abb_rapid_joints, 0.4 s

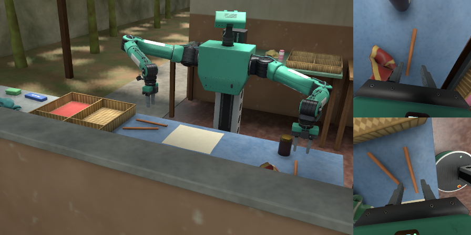R joints 118 65 -123 122 96 -77 -34, 478 -328 131, 0 1 -100, -100 5 0, 45. L joints 78 59 -70 70 81 -96 13, 659 549 130, 1 0 -100, -7 100 0, 45. Torso joints 558. Base. Camera 2157 549 903, -84 -35 -41, -40 92 2
T_ROB_R: MoveAbsJ [118.2,65.1,-123.0,121.6,96.2,-77.4,-34.5], vmax, fine, tool0;
T_ROB_R: g_MoveTo 45.0;
T_ROB_L: MoveAbsJ [78.3,59.4,-70.4,69.8,80.7,-96.1,13.0], vmax, fine, tool0;
T_ROB_L: g_MoveTo 45.0;
Set_torso [557.7];
Set_base [0.0,0.0,0.0];

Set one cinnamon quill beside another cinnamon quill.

T_ROB_R: MoveAbsJ [117.0,64.0,-123.0,121.7,95.4,-76.8,-36.5], vmax, fine, tool0;
T_ROB_L: MoveAbsJ [77.7,58.8,-70.4,69.5,80.9,-95.9,12.3], vmax, fine, tool0;
Set_base [0.0,-0.1,0.0];
